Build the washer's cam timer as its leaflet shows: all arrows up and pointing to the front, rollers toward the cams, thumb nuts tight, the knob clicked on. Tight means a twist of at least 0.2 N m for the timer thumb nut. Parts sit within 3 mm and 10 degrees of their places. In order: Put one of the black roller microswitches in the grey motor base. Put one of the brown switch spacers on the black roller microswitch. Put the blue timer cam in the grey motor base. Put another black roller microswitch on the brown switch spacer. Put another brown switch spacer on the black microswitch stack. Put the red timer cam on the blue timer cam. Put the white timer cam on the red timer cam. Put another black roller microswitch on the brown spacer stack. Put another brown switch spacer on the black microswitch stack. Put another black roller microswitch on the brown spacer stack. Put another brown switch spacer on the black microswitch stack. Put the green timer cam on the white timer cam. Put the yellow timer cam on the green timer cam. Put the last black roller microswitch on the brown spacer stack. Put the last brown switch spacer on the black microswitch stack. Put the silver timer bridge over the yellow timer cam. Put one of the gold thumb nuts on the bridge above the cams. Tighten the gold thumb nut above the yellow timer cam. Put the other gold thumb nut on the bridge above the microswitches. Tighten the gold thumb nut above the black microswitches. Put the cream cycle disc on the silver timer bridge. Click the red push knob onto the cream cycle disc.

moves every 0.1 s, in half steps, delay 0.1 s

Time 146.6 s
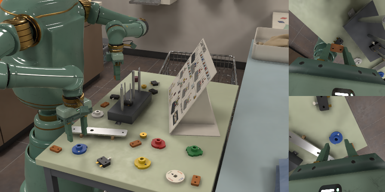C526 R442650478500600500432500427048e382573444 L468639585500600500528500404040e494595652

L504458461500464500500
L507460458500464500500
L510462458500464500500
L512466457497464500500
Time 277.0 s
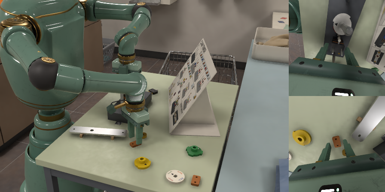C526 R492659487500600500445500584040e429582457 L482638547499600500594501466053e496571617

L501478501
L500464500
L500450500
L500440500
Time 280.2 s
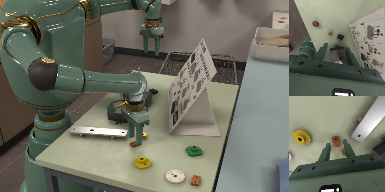C526 R492659487500600500445500584040e429583457 L508617605500600500574500432057e490567675

hold
R500502500
R501504501
R501506501
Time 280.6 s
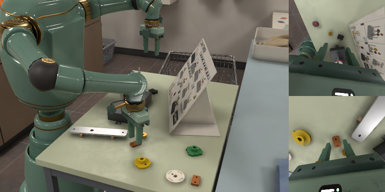C526 R492660487500600500445500583040e429583457 L508617605499600500574500432057e490567675

R500508500
R499510501
R499510501
R499508499
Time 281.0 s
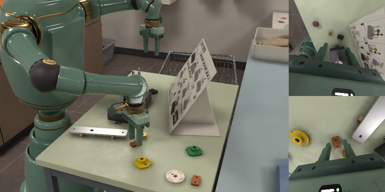C526 R492662488500600500445500583040e430584458 L508617605499600500574500432057e490567675

R499506499
R499504499
R500502500
hold
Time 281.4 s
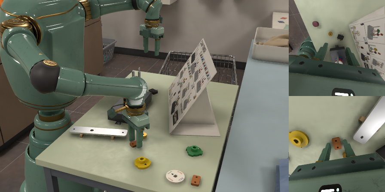C526 R492663487500600500445500584040e430585458 L508617605499600500574500432057e490567675

R499500501
hold
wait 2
R500498500500500500470
hold
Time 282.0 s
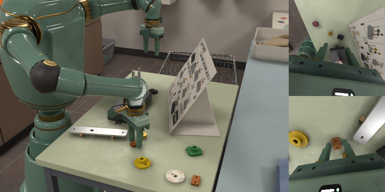C526 R492663487500600500445500583038e430585458 L508617605499600500574500432057e490567675

hold
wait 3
R499494501
R499486501
R500474500
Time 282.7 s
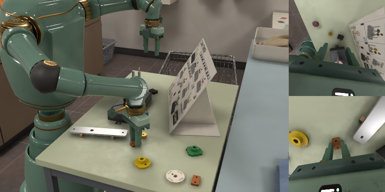C526 R492663487500600500445500583024e430585458 L508617605499600500574500432057e490567675

R500460500
R499446501500506500500
R497436503500512500500
R497426511500518500500
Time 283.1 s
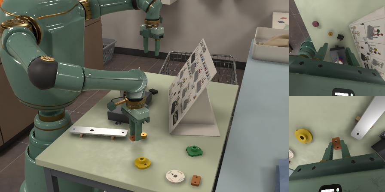C526 R492655488500600500446500584024e429581457 L508617605499600500574500432057e490567675

R498420524500524500500
R501424537499528501500
R504430548500530503500
R503440560501530501500
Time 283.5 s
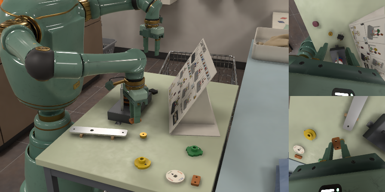C526 R492639492501600500462501592024e429573457 L508617605499600500574500432057e490567675

R503452568500530500500
R504462578500530500500
R505470582500530500500
R504476584500530500500
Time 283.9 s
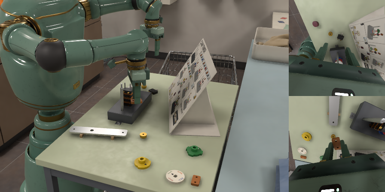C526 R493628507500600500484500599024e436569462 L508617605499600500574500432057e490567675

R499478582500530500500
R492478580500530500500
R485480581501530499500
R475486582501530499500
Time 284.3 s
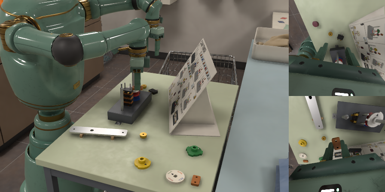C526 R493623524500600499507501600024e445568470 L508617605499600500574500432057e490567675

R467494579501530501500
R463500569501526501500
R462506559500524500500
R471516540500516500500
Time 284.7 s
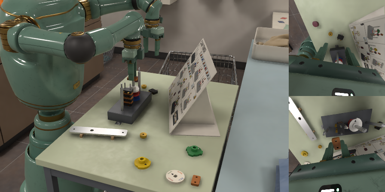C526 R487621541500600500528500596024e451570478 L508617605499600500574500432057e490567675

R481524523501508501500
R491522511
R498514504
R500508500
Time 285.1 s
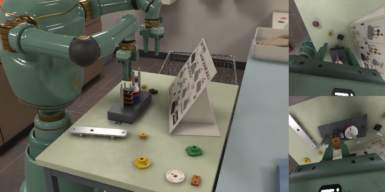C526 R482625547500600500536500593024e453574481 L508617605499600500574500432057e490567675

hold
hold
hold
hold
R499500496
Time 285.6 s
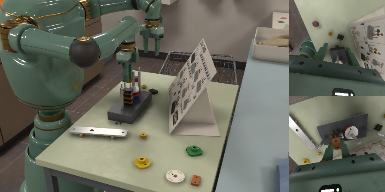C526 R482626547500600500536500593024e453574481 L508617605499600500574500432057e490567675

R499504496
hold
R499504499
R499504499
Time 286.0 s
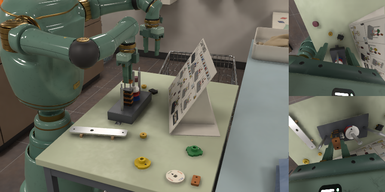C526 R482627547500600500536500593024e453575481 L508617605499600500574500432057e490567675

R499506499
R499506501
R499506501
R500506500
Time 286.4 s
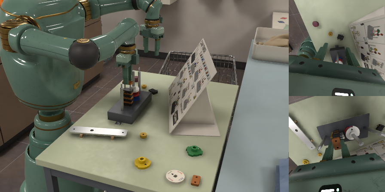C526 R482629547500600500536500593024e453575481 L508617605499600500574500432057e490567675

R500508500
R500508500
R499508499499500499500
R499510499
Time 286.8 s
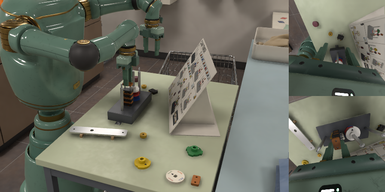C526 R482630547500600500536500593024e453577481 L508617605499600500574500432057e490567675

R499510499
R499510499
R499510499
R500510497
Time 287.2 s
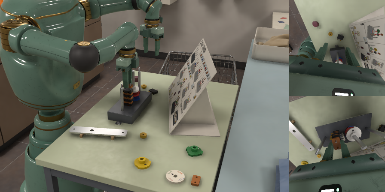C526 R482633547500600500536500593024e453578481 L508617605499600500574500432057e490567675

R500508497
R500506497
R499506499
hold
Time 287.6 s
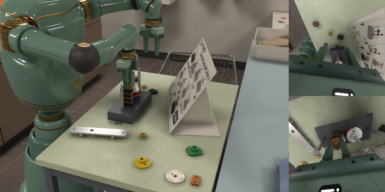C526 R482634547500600500536500593024e453579481 L508617605499600500574500432057e490567675

R499502499
hold
hold
R499500499500500500515
R499500499500500500508
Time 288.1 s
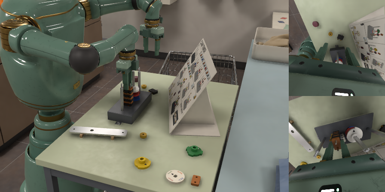C526 R482635547500600500536500593026e453579481 L508617605499600500574500432057e490567675

hold
hold
R500494500
R500482500
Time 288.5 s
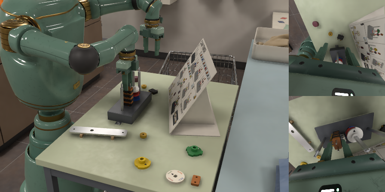C526 R482635547500600500536500593032e453579481 L508617605499600500574500432057e490567675

R500468500
R497456500
R497448500
R499446499
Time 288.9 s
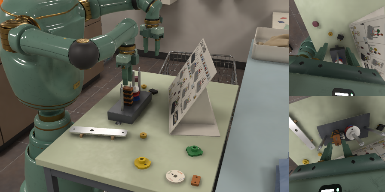C526 R482627546500600500536500593032e453575480 L508617605499600500574500432057e490567675

R499450499
R500462500
R499476501
hold
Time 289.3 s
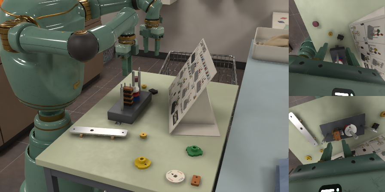C526 R482618546500600500536500593032e453569481 L508617605499600500574500432057e490567675

hold
R500500500
hold
hold
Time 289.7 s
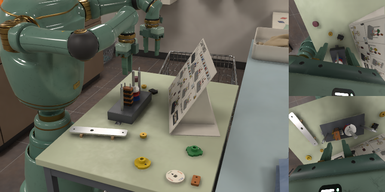C526 R482617546500600500536500593032e453568481 L508617605499600500574500432057e490567675

L500498497 B500499502
R499500499500502500500 L502498496500502500500 B500498504
R497500497 L503500494 B500498505
R497498494500502500500 L503500494500504500500 B499497506
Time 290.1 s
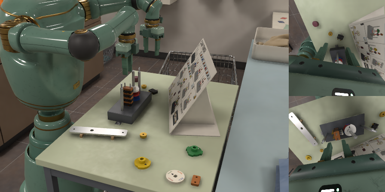C526 R482618546500600500536500593032e453568481 L508617605499600500574500432057e489567675

R499498496500504500500 L505498493500504500500 B499496508
R496498496500504500500 L505498490500504500500 B500496510
R497500494500504500500 L506500489500504500500 B500495512
R497500494500506500500 L509500489500506500500 B499494513
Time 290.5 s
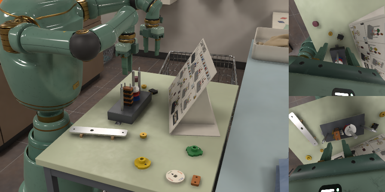C526 R482617546500600500536500593032e455568480 L508617605499600500573501432057e488567674

R496500493500506500500 L508498488500506500500 B499493514
R495498491500506500500 L508498488500506500500 B499493516
R496500490500508500500 L511500485500506500500 B499492518
R496500493500508500500 L513500485499508499500 B499492518
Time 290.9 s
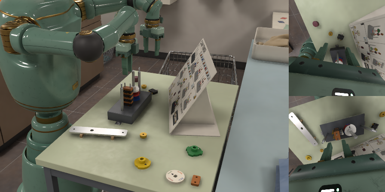C526 R482617546500600500536500593032e457569479 L508617605499600500573501432057e484567673

R495500491500508500500 L511498482499508499500 B499491519
R495498488500508500500 L511498482500508500500 B499491521
R495498488500508500500 L512498481501508499500 B499490522
R496500490500508500500 L513500482501510499500 B499490522
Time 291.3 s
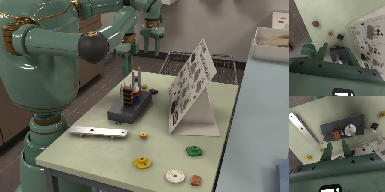C526 R482617547500600500536500593032e461569478 L508617605499600500573501432057e480568671

R495500488500510500500 L514500479500510500500 B499490523
R495498488500510500500 L514498479500510500500 B498489524
R495498488500510500500 L514498479499510499500 B498489524
R493498487500510500500 L514498479499508499500 B499489524
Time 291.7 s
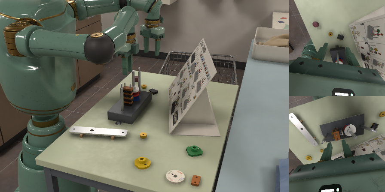C526 R482618547500600500536500593032e465570477 L508617605499600500573501432057e475568668

R495500488500510500500 L515500478500508500500 B499489524
R498500489500508500500 L516500479500510500500 B499489525
R496498487500510500500 L514498479500510500500 B499489525
R493498487500510500500 L514498479499510499500 B499489524
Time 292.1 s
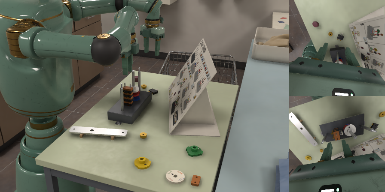C526 R483617547500600500536500593032e470570476 L508617605499600500573501432057e469569666

R492500488500510500500 L514500479499510499500 B499489524
R495500488500508500500 L514500479500510500500 B499489524
R496500490500508500500 L514498479501508499500 B498490523
R495500488500508500500 L514498479501508499500 B498490522
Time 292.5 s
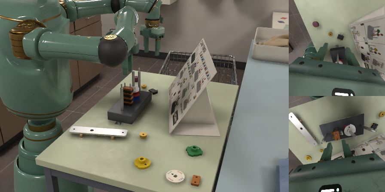C526 R483617547500600500536500593032e475571475 L508617605499600500573501432057e464570662

R493498490500510500500 L512498484500508500500 B499490521
R496498490500508500500 L512500484500508500500 B499491520
R498500491500508500500 L512500484499508499500 B499491520
R495500491500508500500 L511498485499508499500 B499492519
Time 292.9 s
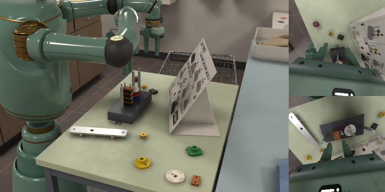C526 R482618547500600500536500593032e480571475 L508617605499600500573501432057e460570659

R495498491500506500500 L509498483500508500500 B499492517
R498498491499506499500 L509500486500506500500 B499493516
R498500491500506500500 L509500486500506500500 B499494515
R497500494499506501500 L506500489 B499494513
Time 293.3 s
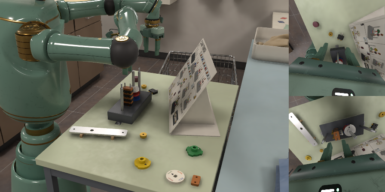C526 R482617547501600500536500593032e484572475 L508617606499600500573501432057e457570656

R497498494 L505500490500504500500 B500494512
R497498494500504500500 L506498492501504499500 B500495510
R499500496 L506498492500504500500 B499496508
R497500497500502500500 L503498494 B499497507
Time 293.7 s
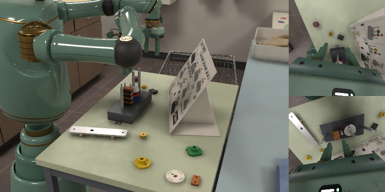C526 R483618547500600500536500593032e486572475 L508617606499600500573501432057e455571653

R496498498500502500500 L500498497499502499500 B500498505
L501500499 B500499503
hold
R499500499
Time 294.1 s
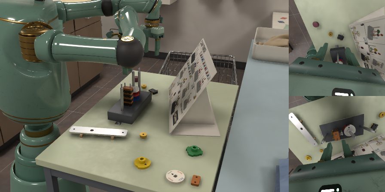C526 R482617547500600500536500593032e487572476 L508617606499600500573500432057e454571653

hold
hold
hold
R500498494500500500514
R502498487
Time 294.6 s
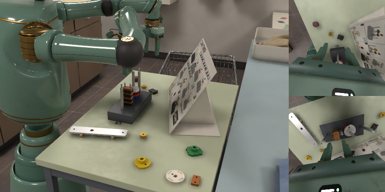C526 R482618547500600500536500593032e487572476 L508617606499600500574500432057e454571653

R509498478
R514498468500502500500
R516496453500506500500
R518494440500510500500
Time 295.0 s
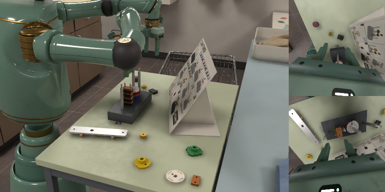C526 R485617541500600500537500593046e486572471 L508617606499600500574500432057e454571653

R523492427500514500500
R529492419500516500500
R536496412499518499500
R541500411499518499500
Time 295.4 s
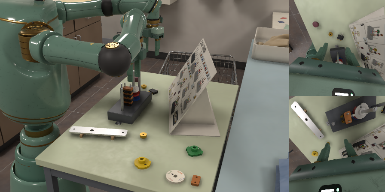C526 R490616525500600501546500589046e479571456 L508617606499600500574500432057e454571653

R545504413499516501500
R553506416499516501500
R560510423499518499500
R564512428499518499500
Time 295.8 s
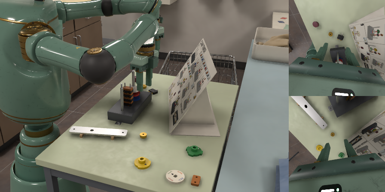C526 R501617506499600501557500582046e469571444 L508617606499600500574500432057e454571653

R567514431499516499500
R568518432499516499500
R571520435499516499500
R576522438499518499500
